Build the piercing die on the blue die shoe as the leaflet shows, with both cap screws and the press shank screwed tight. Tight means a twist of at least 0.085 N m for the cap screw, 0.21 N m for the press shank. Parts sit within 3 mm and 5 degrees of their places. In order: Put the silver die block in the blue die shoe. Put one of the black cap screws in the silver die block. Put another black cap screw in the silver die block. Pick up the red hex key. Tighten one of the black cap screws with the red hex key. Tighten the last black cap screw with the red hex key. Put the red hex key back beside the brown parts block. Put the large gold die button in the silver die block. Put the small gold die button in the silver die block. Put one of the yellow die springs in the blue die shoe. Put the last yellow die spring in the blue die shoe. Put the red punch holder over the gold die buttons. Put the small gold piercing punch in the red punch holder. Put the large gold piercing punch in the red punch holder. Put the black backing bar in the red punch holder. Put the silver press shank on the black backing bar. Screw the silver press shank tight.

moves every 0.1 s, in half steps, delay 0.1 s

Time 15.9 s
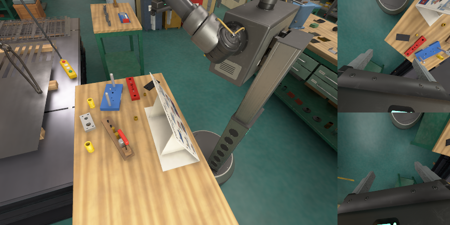C549 R580598569500600500431500427110e640526577 L495604501500600500431500427110e480531442

B500500503
B500500510
B500500520
B500500530
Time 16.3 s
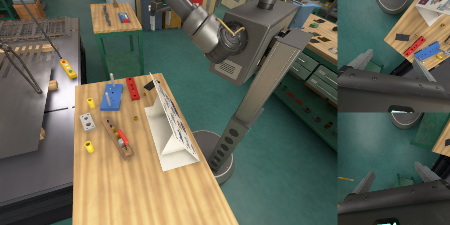C549 R578598569500600500433500426110e639526577 L494604500500600500433500426110e480531441

L495500497 B500500539
R493500497 B500500549
L497500496 B500500556
B500500564
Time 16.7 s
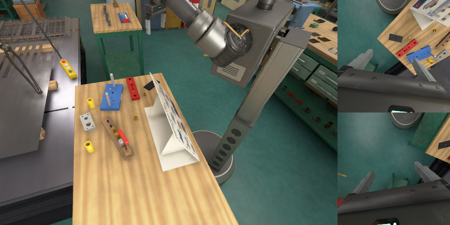C549 R562598564500600500442500419110e624526579 L487604485500600500442500419110e481531427

B500500569
B500500575
L500500498 B500500579
B500500583
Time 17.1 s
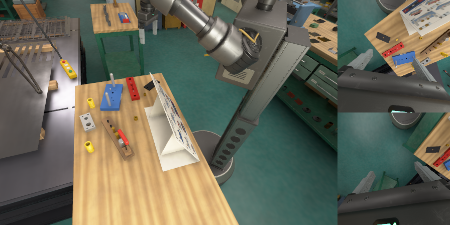C549 R537598551500600500459500409110e596526579 L480604459500600500459500409110e485531402

R500498498 B500500586
R500498498 L502500498 B500500588
B500500586
B500500586
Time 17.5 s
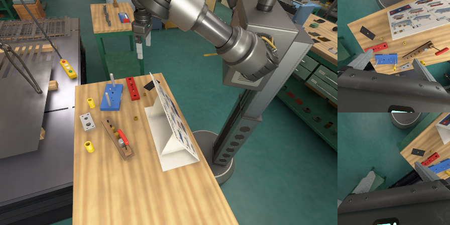C549 R512598530500600500483500402110e563526571 L478605427500600500483500402110e497531373

L502498500 B500500584
B500500579
B500500574
R502500502 B500500570
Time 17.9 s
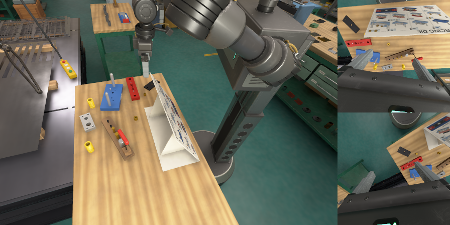C549 R493598505500600500506500400110e532526556 L485605396500600500506500400110e516531348

B500500563
L500500502 B500500555
B500500547
R501500504 B500500539
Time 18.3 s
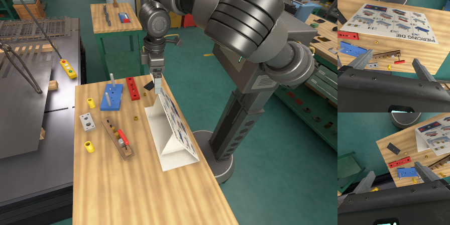C549 R483598483500600500523500403110e512526540 L494605375500600500523500403110e534531332

B500500530
R501500504 L501500504 B500500520
B500500510
R501500504 L499498504
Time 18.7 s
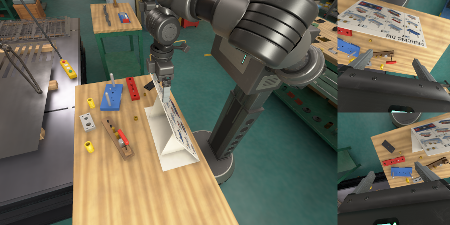C549 R480598474500600500531500405110e503526531 L499605367500600500531500405110e544531326

hold
hold
hold
hold
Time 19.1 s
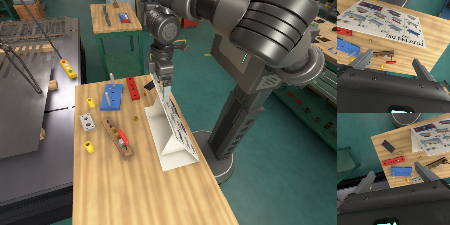C549 R480598474500600500531500405110e503526531 L499604367500600500531500405110e544531326

hold
B500500504
B500500512
B500500523
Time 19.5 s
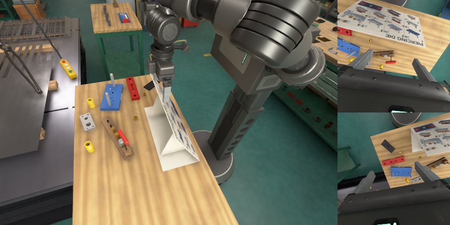C549 R480598473500600500531500405110e502526531 L499604366500600500532500405110e544531326

B500500534
R501498494 L503500493 B500500544
B500500554
B500500561
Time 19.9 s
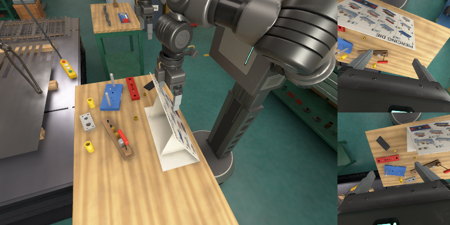C549 R477598460500600500541500409110e495526521 L507604355500600500541500409110e554531320

R502500498 B500500569
L502500500 B500500575
B500500580
B500500583
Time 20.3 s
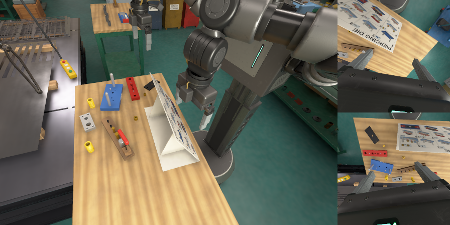C549 R475598432500600500558500419110e481526497 L526604336500600500558500419110e578531312

B500500585
B500500586
B500500584
B500500581
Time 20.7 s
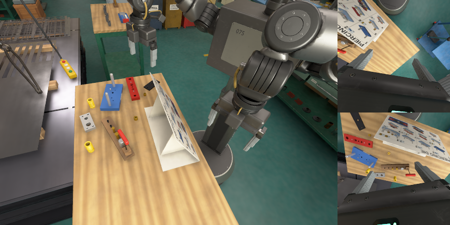C549 R480598400500600500576500435110e471526465 L553605319500600500576500435110e609531308

B500500576
B500500570
B500500563
B500500556
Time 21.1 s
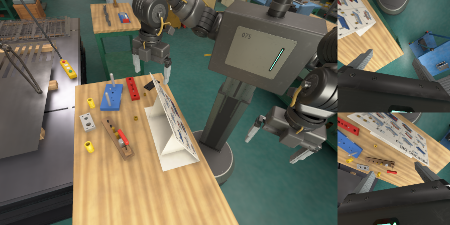C549 R491598373500600500588500453110e468526434 L579604309500600500588500453110e637531311

B500500546
R498500502 B500500537
L496500503 B500500526
R496500503 B500500514
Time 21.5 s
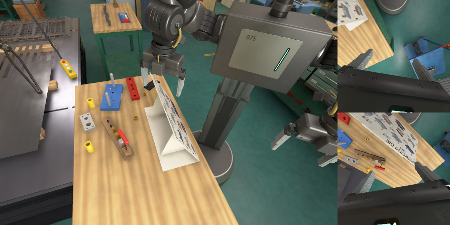C549 R501598359500600500593500464110e470526414 L596604307500600500593500464110e655531316

R497500505 L494498503
L496498501
R498500502
L500500500
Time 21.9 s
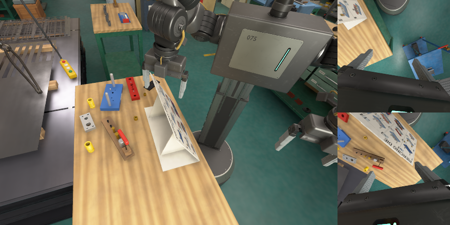C549 R501598358500600500594500466110e471526411 L597604307500600500594500466110e657531317

hold
hold
R487510506500496500500e496498511
R468522513500492500496e492498526
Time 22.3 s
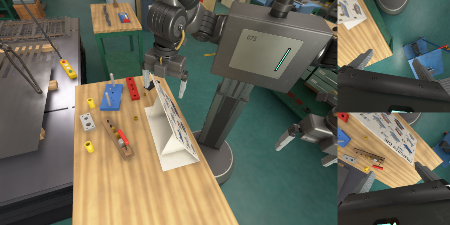C549 R501598358500600500594500466110e471526411 L597604306500600500594500466110e657531317

R445538521500486500500e486496541
R432546527500482500493e483498547
R424552529500480500500e475512547
R422554529498478500500
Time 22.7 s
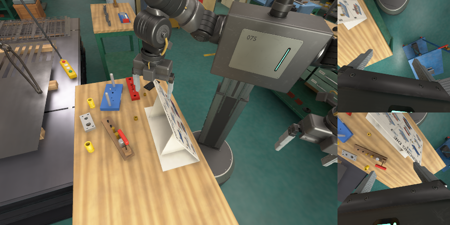C549 R491605362500600500597500475103e468525417 L597604307500600500594500466110e657531317

R422556529498478500500
R420556529500480500495
R421556527500480502500e471538531
R425552525500480502497
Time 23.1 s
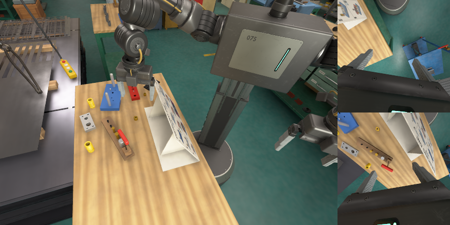C549 R475616367501600500599499489098e461533425 L597604307500600500594500466110e657531317

R423552527500480502500
R422552531500480500500
R418554532500478500500
R418554532500478502495
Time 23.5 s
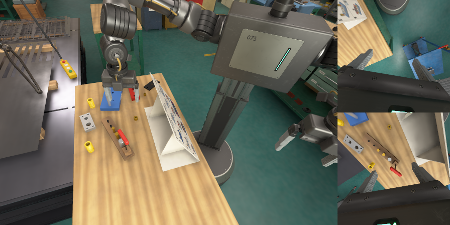C549 R460626373501600500600499503095e456541431 L597604306500600500594500466110e657531317

R420554529500480502500
R421552527498480502497e482552523
R423552527498480502500
R421554527500478502497e485556517
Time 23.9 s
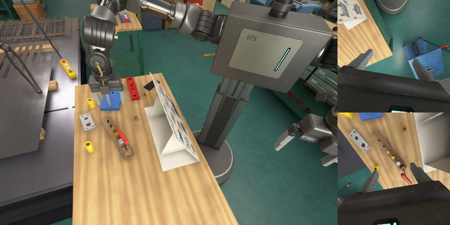C549 R445637378500600500599500517087e453549436 L597604307500600500594500466110e657531317

R421554527500478502500
R421556527500480500500e489548506
R419554527500480500500e490546502
R419556527500480500495
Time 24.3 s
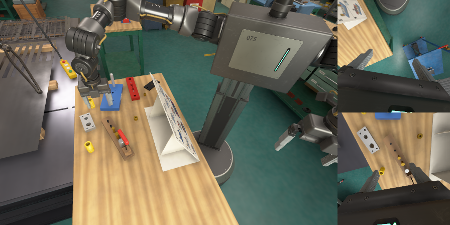C549 R430648384500600500595500531084e450559438 L597604307500600500594500466110e657531317

R418556530500480502500e494546489
R417554528498480502497
R418552530498478502500e498546476
R421550525498478502500
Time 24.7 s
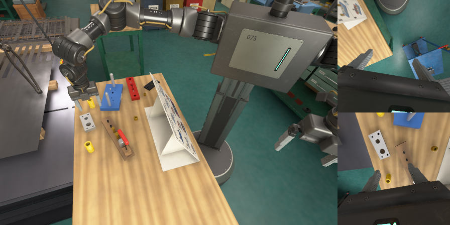C549 R414659390500600500590500543076e449568436 L597604307500600500594500466110e657531317

R435544523500482502500e502544461
R454532514500488502500
R477518506
R492506501498498500503
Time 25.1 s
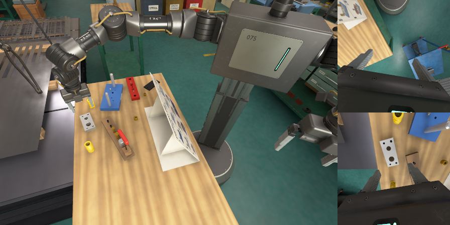C549 R402666394500600500585500553076e449575429 L597604307500600500594500466110e657531317

hold
R502498500500500500496
hold
hold
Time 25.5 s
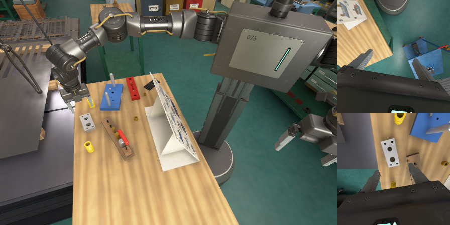C549 R402667394500600500585500553076e449576428 L597604307500600500594500466110e657531317

hold
hold
hold
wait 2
R498508500
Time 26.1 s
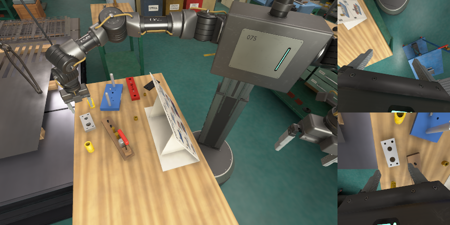C549 R402667394500600500585500553075e449576427 L597604307500600500594500466110e657531317

R496520503500500500503
R493536505
R491544506
R491552508500500500495
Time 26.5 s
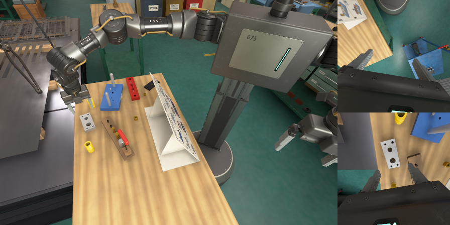C549 R401670394500600500585500553078e450579426 L597604307500600500594500466110e657531317

R493554507498498500494
R493554507
R493550505500500502505
R493552505
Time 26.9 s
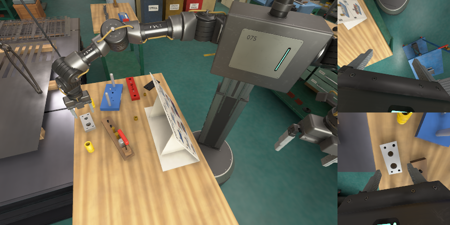C549 R399680396500600500584500554072e451586423 L597604307500600500594500466110e657531317

R497554505500500500500
R498554502
R500552500
R500544500
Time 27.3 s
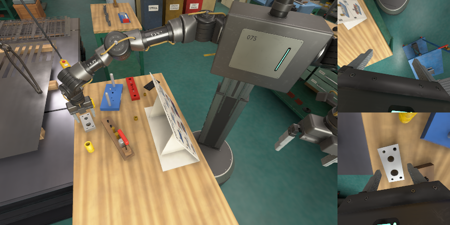C549 R398691396500600500584500554072e453595418 L597604307500600500594500466110e657531317

R500532500
R498516500
hold
hold
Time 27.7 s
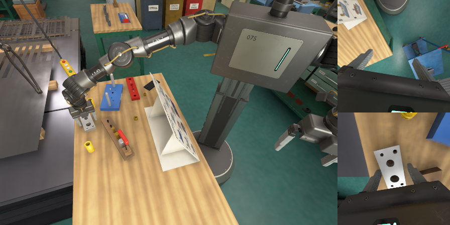C549 R398698396500600500584500554072e456602415 L597604307500600500594500466110e657531317

hold
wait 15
R502500500500500500460
R502500500500500500460
R500500502500500500460
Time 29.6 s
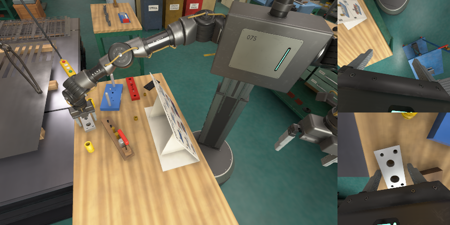C549 R398698396500600500584500554072e456602415 L597604307500600500594500466110e657531317

hold
R500500502500500500460
R502500502500500500490
R500500502500500500490
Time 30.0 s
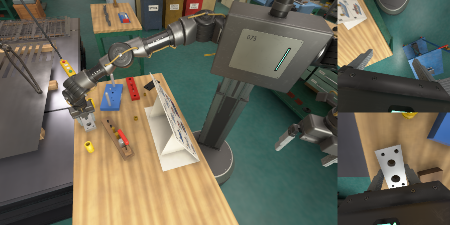C549 R398698396500600500584500554056e456602415 L597604306500600500594500466110e657531317

R500500502500500500490
hold
R500500500
hold
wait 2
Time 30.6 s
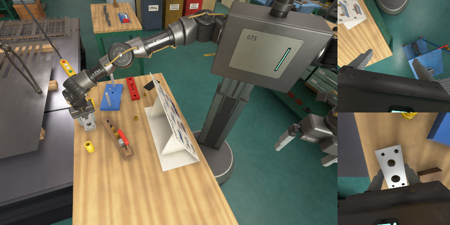C549 R398698396500600500584500554056e456602415 L597604307500600500594500466110e657531317

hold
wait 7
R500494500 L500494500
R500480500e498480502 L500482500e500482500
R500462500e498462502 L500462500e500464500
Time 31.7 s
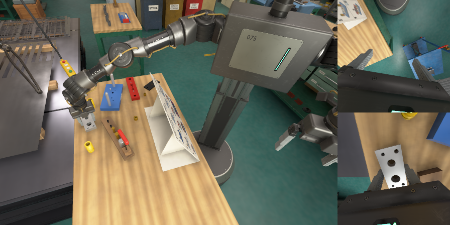C549 R398698396500600500584500554056e456602415 L597604307500600500594500466110e657531317

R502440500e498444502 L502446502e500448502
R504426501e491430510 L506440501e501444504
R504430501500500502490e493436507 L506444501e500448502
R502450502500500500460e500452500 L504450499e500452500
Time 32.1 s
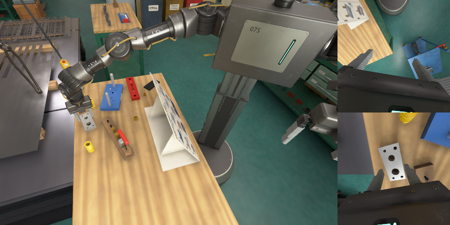C549 R398686396500600499584500554057e455593416 L597594306500600500594500466110e657522317

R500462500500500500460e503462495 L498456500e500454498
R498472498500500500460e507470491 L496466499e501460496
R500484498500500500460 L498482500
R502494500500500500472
